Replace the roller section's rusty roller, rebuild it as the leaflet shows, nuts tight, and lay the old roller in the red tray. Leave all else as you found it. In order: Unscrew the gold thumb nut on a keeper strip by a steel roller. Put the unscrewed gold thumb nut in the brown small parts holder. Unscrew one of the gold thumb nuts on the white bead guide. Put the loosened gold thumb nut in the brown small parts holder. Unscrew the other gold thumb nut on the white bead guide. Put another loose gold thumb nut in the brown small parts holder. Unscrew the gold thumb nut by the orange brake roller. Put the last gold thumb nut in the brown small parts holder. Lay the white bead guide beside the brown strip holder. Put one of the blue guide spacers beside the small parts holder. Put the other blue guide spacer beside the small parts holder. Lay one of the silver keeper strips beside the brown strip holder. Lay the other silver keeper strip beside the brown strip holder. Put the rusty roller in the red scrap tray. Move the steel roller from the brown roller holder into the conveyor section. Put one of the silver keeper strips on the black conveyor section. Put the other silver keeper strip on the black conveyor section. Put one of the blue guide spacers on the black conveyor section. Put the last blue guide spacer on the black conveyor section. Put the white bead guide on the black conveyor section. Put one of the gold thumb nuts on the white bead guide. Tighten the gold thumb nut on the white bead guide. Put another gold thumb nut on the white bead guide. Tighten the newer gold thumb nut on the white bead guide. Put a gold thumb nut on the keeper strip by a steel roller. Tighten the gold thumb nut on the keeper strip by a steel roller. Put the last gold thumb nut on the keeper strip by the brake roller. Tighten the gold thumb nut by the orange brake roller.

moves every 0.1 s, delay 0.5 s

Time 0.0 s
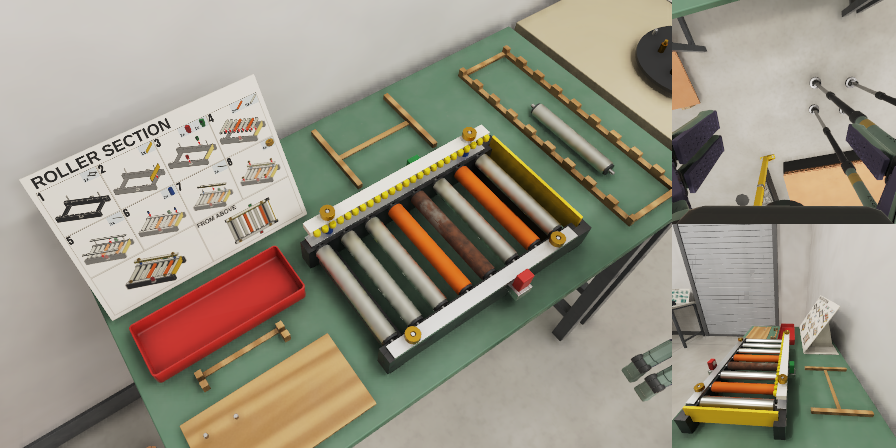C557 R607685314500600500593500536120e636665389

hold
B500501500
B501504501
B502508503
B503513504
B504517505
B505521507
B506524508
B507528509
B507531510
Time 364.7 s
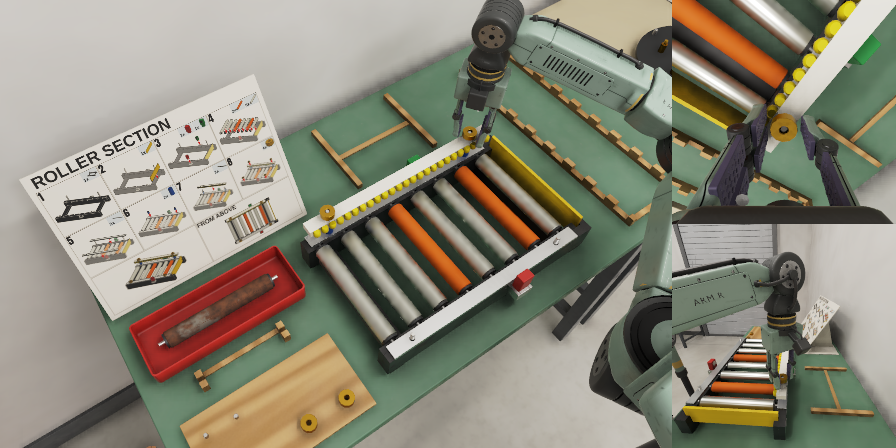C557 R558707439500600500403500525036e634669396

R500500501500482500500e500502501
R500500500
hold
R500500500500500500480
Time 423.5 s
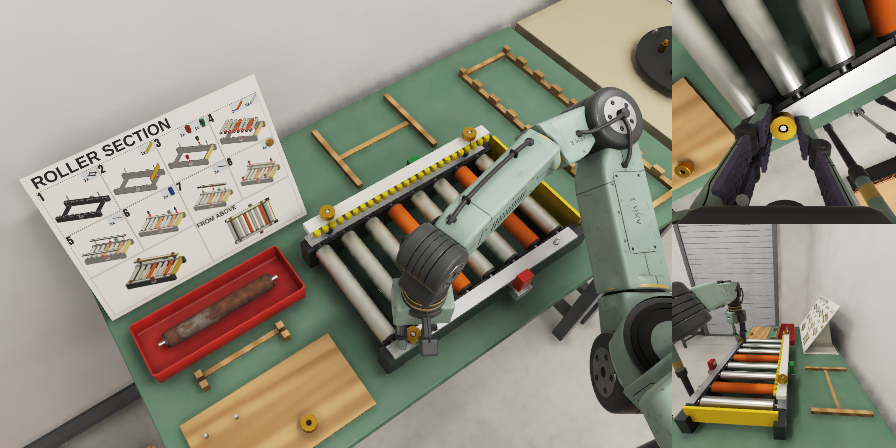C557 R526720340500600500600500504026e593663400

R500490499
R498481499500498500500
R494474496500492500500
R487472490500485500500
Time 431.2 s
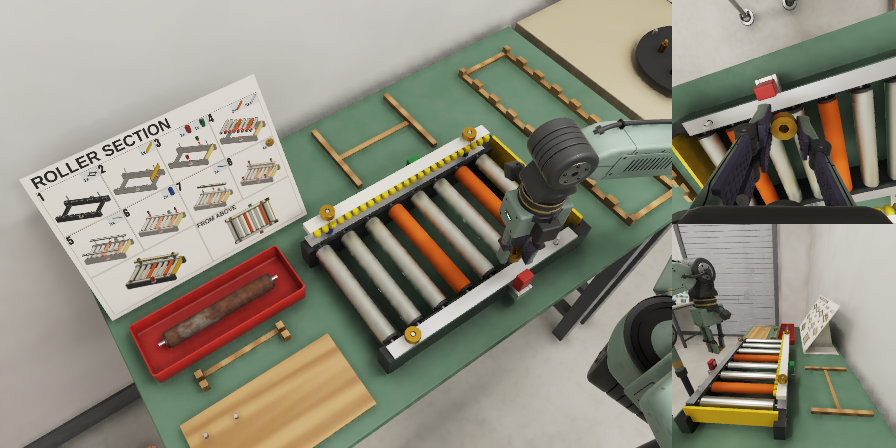C557 R570704371500600500405500468026e655669383

R514524509501483499500
R504521503500489500500e504517500
R500512500
hold
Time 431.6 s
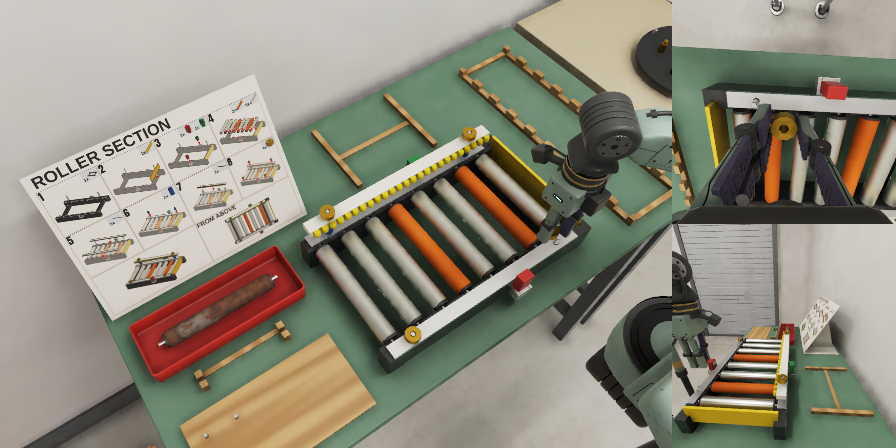C557 R587704382500600499423499437026e672670366

hold
R499502500
R499504500
R499505500
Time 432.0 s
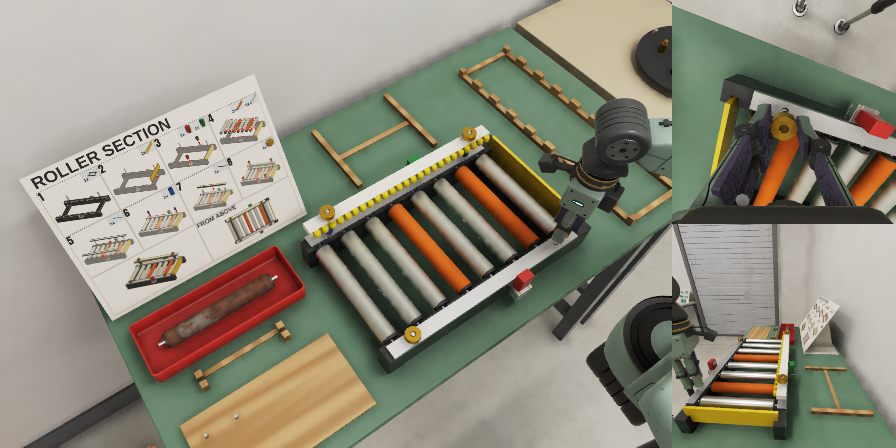C557 R594713387500600500442500419026e677677361

R500506499
R500506500
R500507501
R500505500
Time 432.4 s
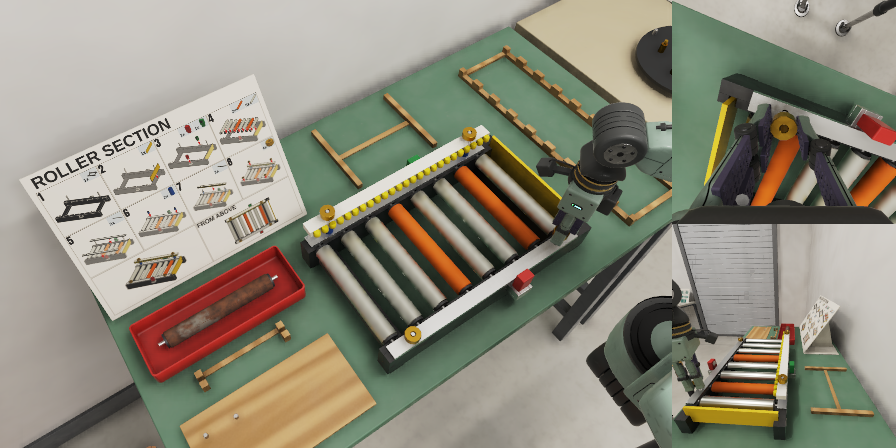C557 R594715387500600500442500418026e677678361

R500503500
hold
R499502500
hold
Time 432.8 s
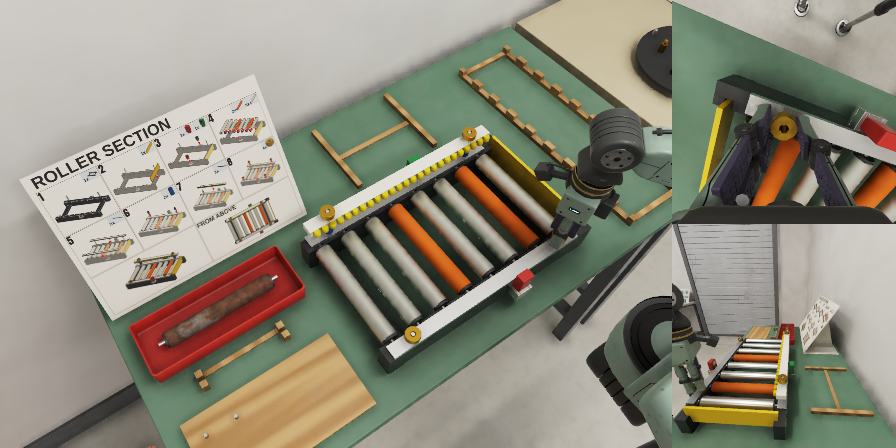C557 R594717386500600500442500418026e677680361

hold
R500502501501511500500
R500502501501524500500e502486492
R500502501500538500500
R500502501500546500500e501474486
R500502500501549500500e499471483
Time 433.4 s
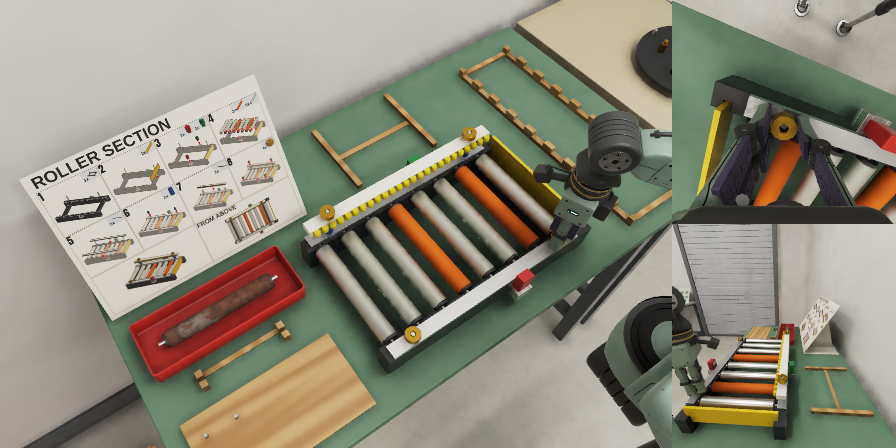C557 R594718386500600500442500418026e677681362

R500502500501551500500e498471483
R500502500500550500500
R500502500500550500500e498488494
R500502500500551500500e500503501
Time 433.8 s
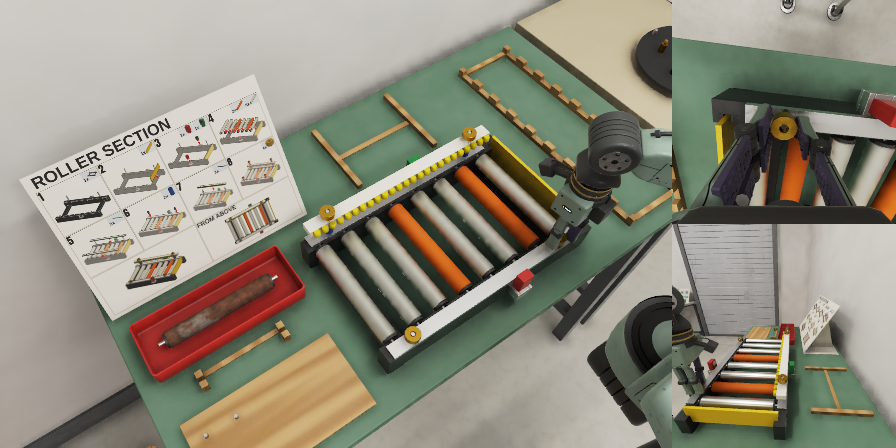C557 R594718386500600500418500442026e678676359

R500502500500552500500e500502501
R500502500500550500500e500499499
R500502500500550500500e500501500
R500502500500550500500e500498498
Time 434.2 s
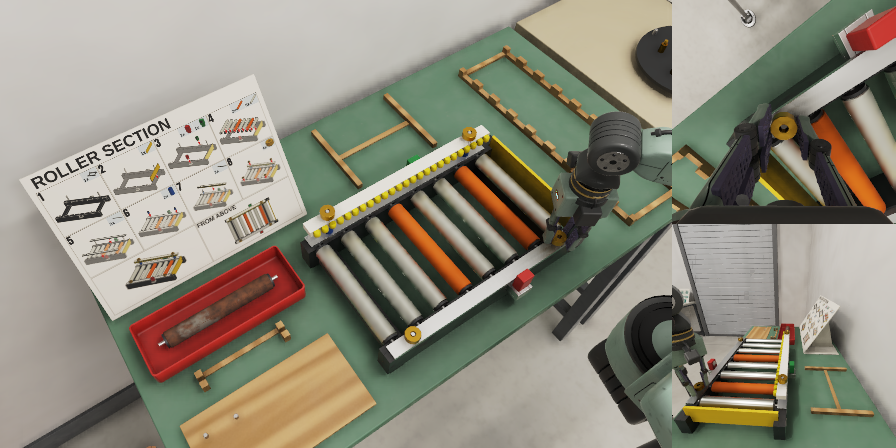C557 R594718386500600500401500513026e677664352

R500502500500550500500e500500500
R500502500500550500500e501505502
R500502500500550500500e501501500
R500502500500550500500e501501501
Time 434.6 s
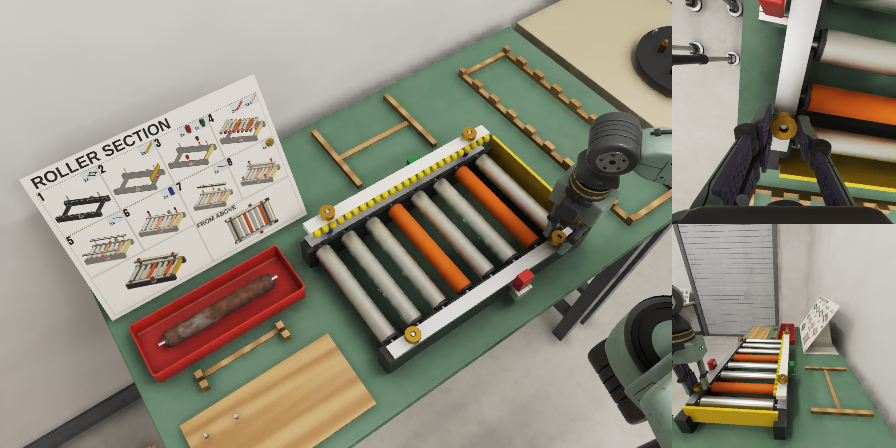C557 R594719386500600500438500578026e677663352

R500502500500551500500e500499499
R500502500500552500500e500499499
R500502500500550500500e501501500
R500502500500550500500e501502500
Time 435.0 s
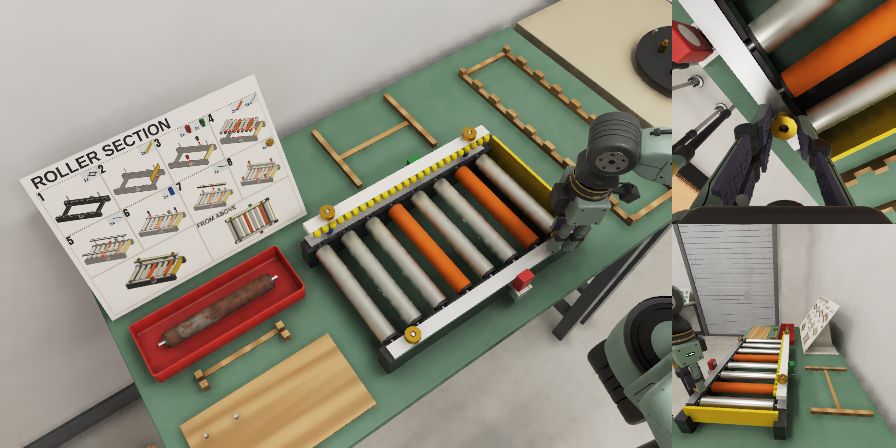C557 R594719387500600500509500600026e677664352

R500502500500551500500e501503501
R500502500500551500500e501503501
R500502500501551500500e500497499
R500502500501550500500e500500500
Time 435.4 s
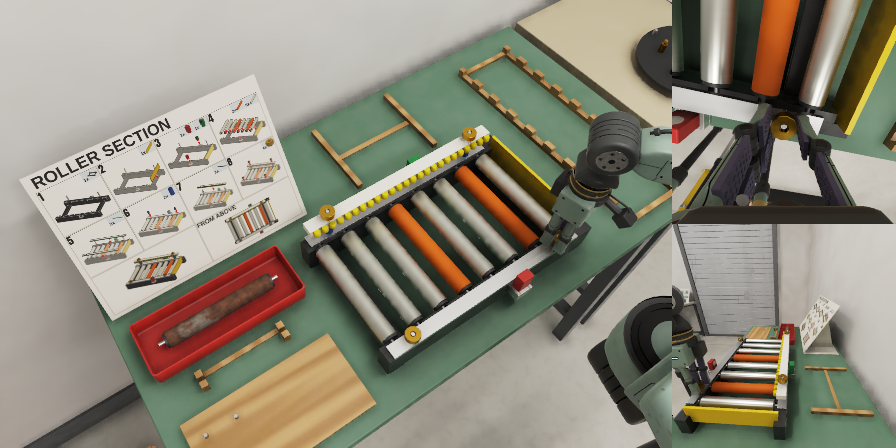C557 R594719387500600500575500566026e677663352

R500502500500550500500e500499499
R500502500500551500500e500500499
R500502500500550500500e501505502
R500502500500551500500e500498498
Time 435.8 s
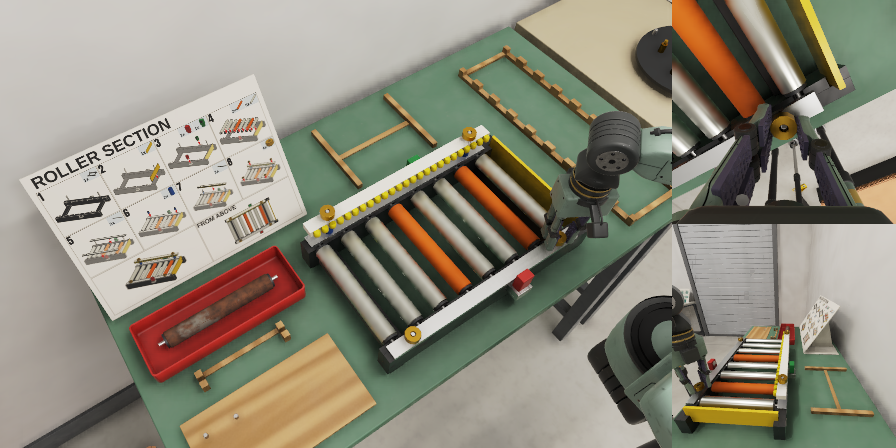C557 R594719387500600500600500495026e677663352

R500502500500549500500e499492495
R500502500500541500500e500497498
R500502500500531500500
R500502500500517500500
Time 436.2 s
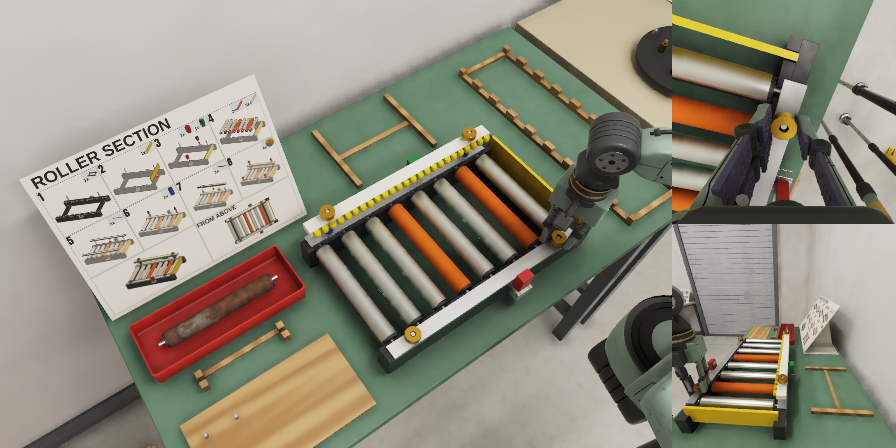C557 R594719387500600500569500428026e677663352

hold
hold
R500502501500500500515
R500502501500500500510
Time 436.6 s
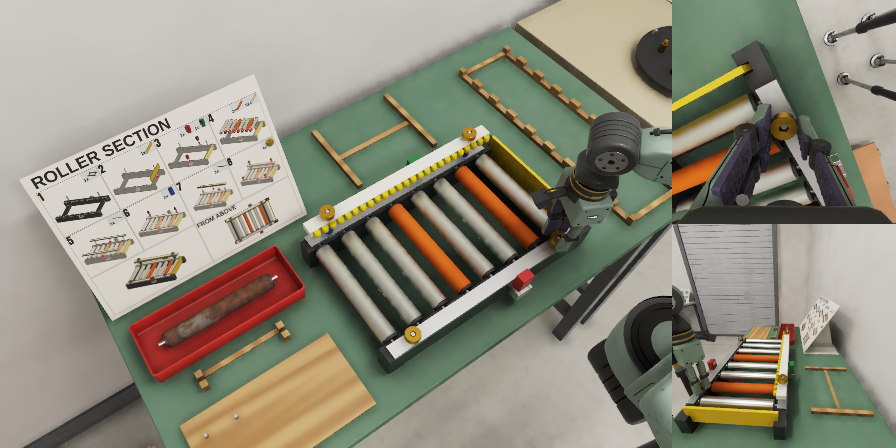C557 R594719386500600500506500400026e677661351

hold
hold
R500500499500498500500
R500500499500488500500
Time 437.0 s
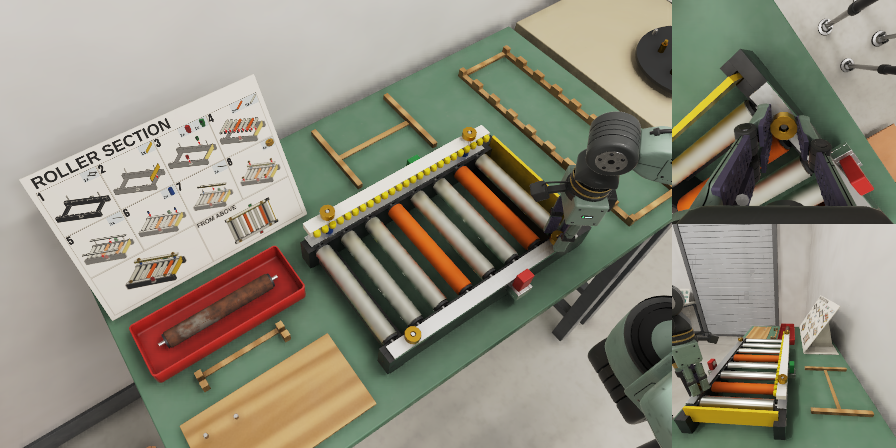C557 R594719386500600500491500400026e677660350

R500500500500475500500
R500500500500461500500
R500500501500451500500
R500500500500448500500e501527516
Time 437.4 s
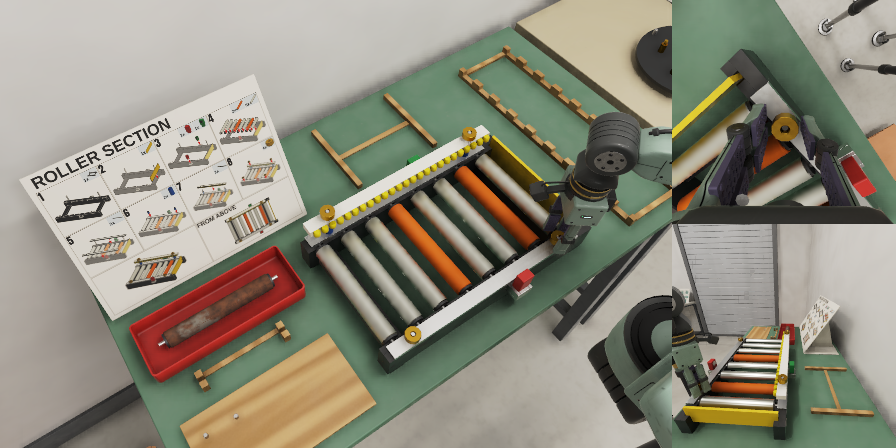C557 R594719387500600500491500400036e677660350

R500500500500447500500e500511507
R499500500500447499500e499504504
R500500500500447499500e499502502
R500500500500447500500e500499499
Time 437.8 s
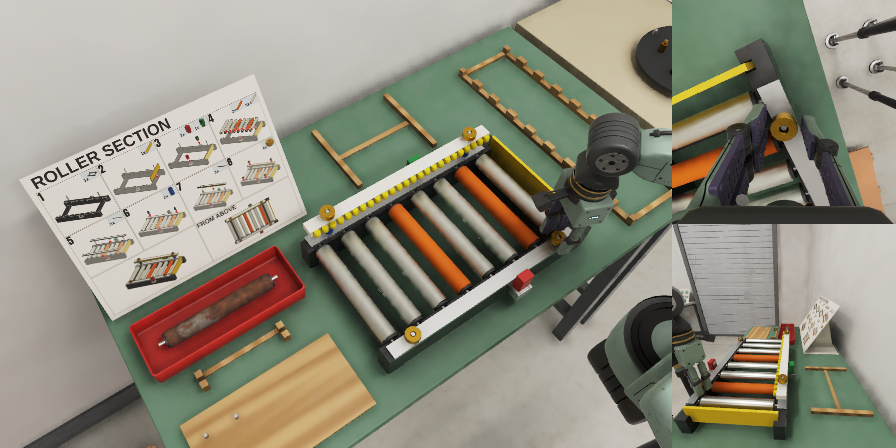C557 R594719387500600500528500404036e678667354

R500500500500447500500e500502501
R500500500500447500500e500501500
R500500500500446500500e500496498
R500500500500447500500e500499500
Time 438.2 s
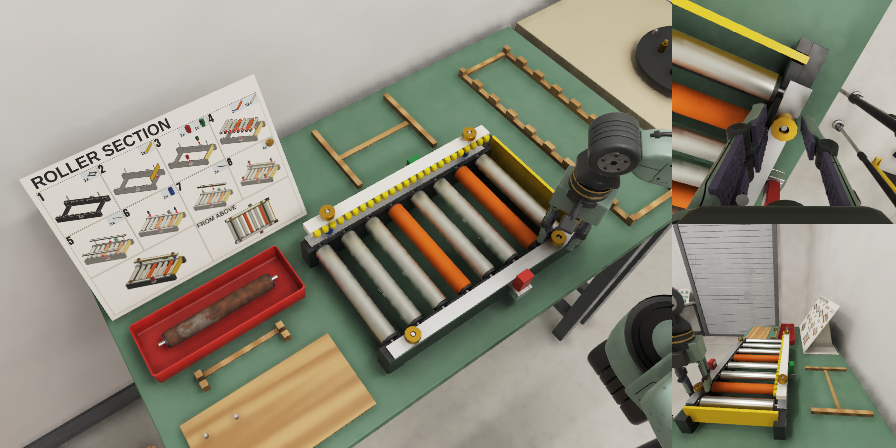C557 R594719387500600500589500453036e678674358

R500500500500446500500e500499500
R500500500500447500500e500502501
R500499500500447500500e500502501
R500500500500446500500e499500500
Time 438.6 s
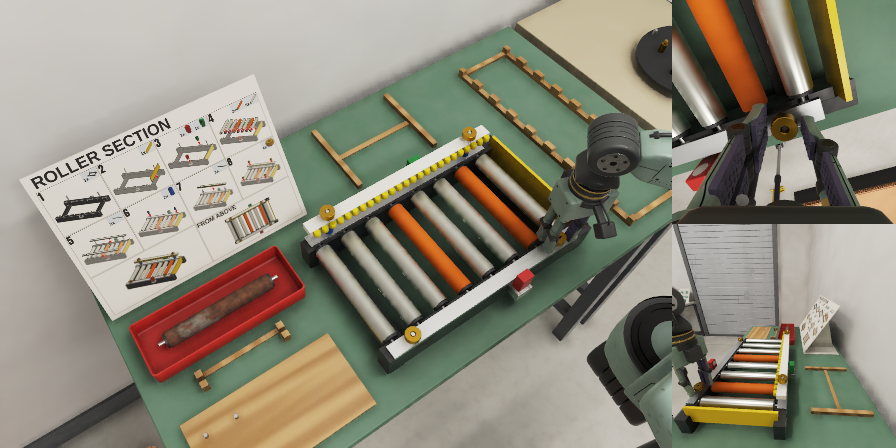C557 R594719387500600500594500533036e678675358

R500500500500447499500e499498500
R500500500500447500500e500498500
R500500500500447500500e500498499
R500500500500446500500e500503501
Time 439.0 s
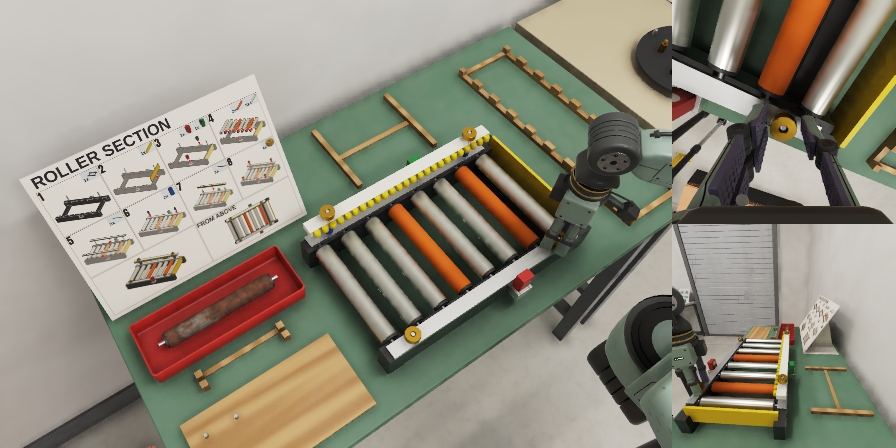C557 R594719387500600500541500591036e678674358

R500500500500446500500e500501500
R500500500500446500500e500496498
R500500499500447500500e500500500
R500500500500447500500e500500499
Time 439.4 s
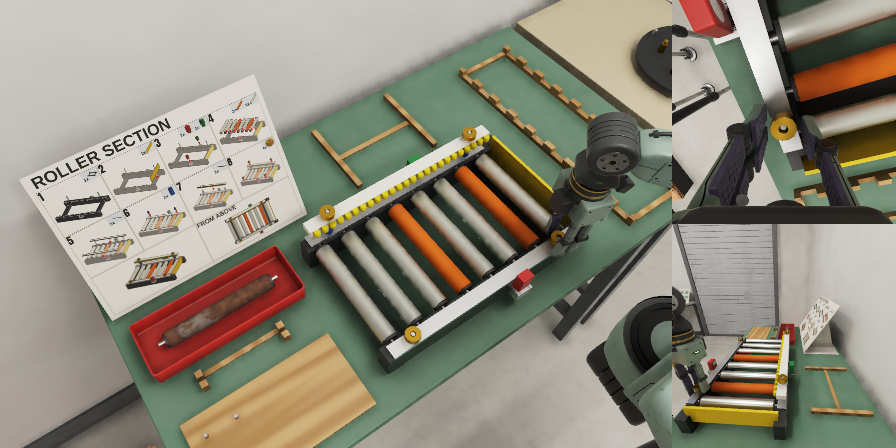C557 R594719387500600500462500592036e678674358

R500500501500447500500e500502501
R500500500500447500500e500502501
R500500500500448500500e500510505
R500500500500456500500
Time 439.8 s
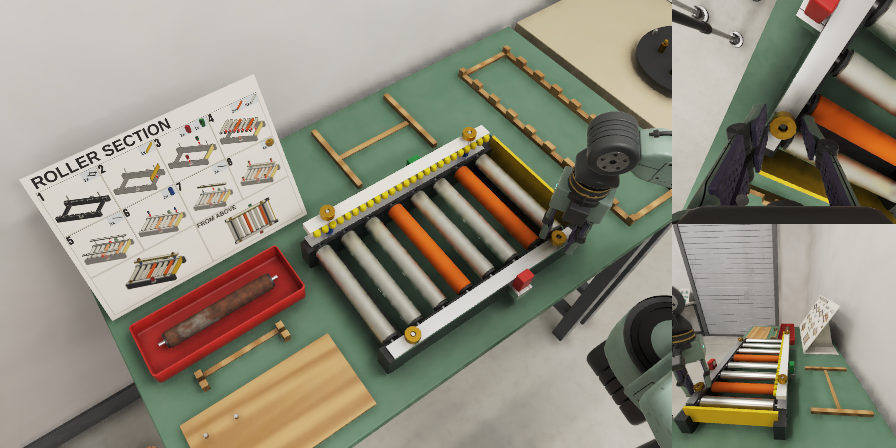C557 R594719387500600500406500535036e678674358

R500500500500468500500e499517509
R500500500500482500500
hold
hold
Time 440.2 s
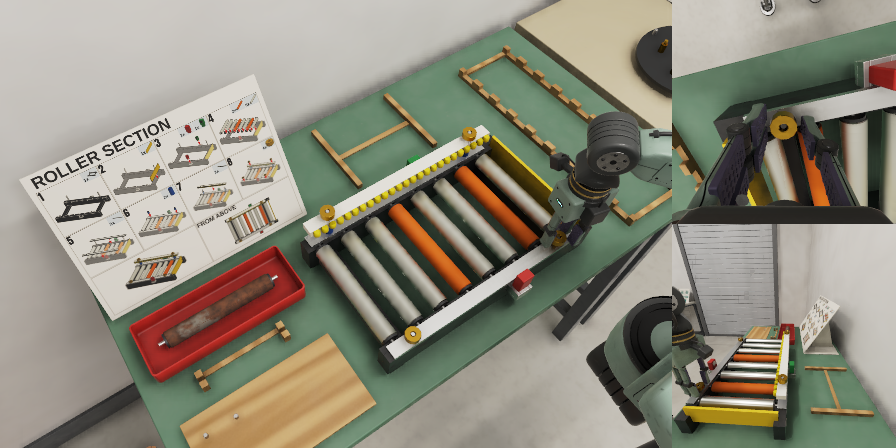C557 R594719387500600500410500456036e678675358

R500500501500501500480
hold
R500500500500500500500
hold
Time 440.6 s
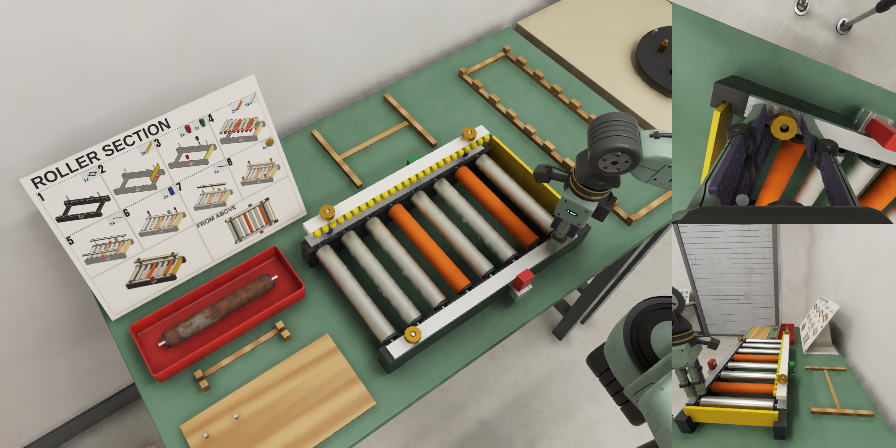C557 R594719387500600500442500418036e678681362

hold
hold
hold
hold
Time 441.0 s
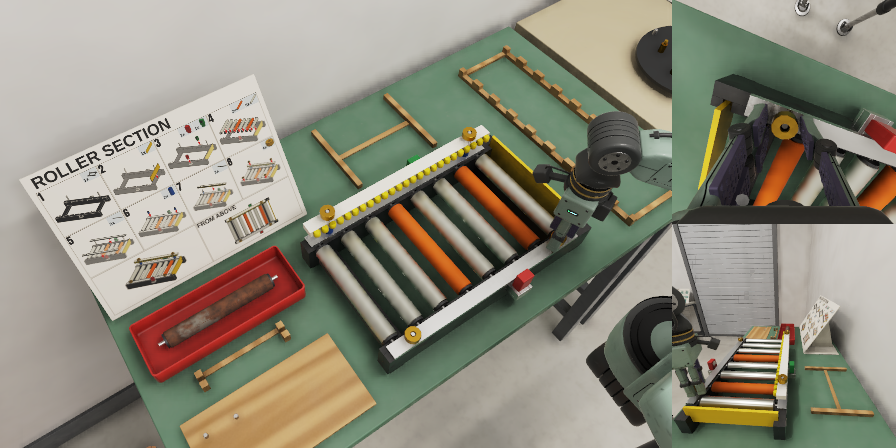C557 R594719387500600500442500418031e677681362

hold
hold
R501500500500512500500
R501500500500525500500e501485492
